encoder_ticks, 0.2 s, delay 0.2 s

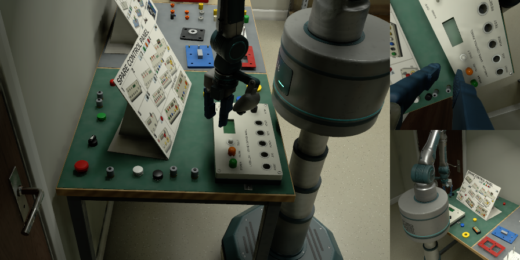R joints -21 49 134 -4 -3 -19, 362 127 137, 0 0 -100, -68 73 0, 32. Torso joints 463. Base. Camera 568 1084 911, -10 -76 -64, -99 10 4
1811,2606,3573,2008,2012,1835,32,463,0,0,2048

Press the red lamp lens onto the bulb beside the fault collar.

1961,2522,3529,2052,2141,1662,32,463,0,0,2048
